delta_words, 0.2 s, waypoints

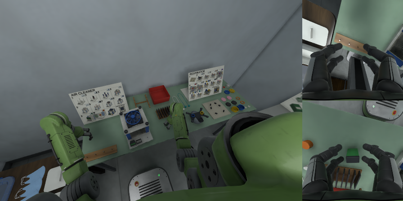R 169 834 392, -1 100 0, -85 0 -52, 50, tips 18 -33 147, 18 33 147, -18 33 147, -18 -33 147. L -428 678 214, 0 100 0, 77 0 63, 51, tips 18 33 147, 18 -33 147, -18 -33 147, -18 33 146. Base. Head -17 52. Camera 888, 0 79 62, 100 0 0

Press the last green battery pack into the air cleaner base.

R right 0 tipaway 0 close 3t500503500i500497500m500498500r500503500 L right 0 close 1t500500500i500500500m500500500r500500500 B500500500
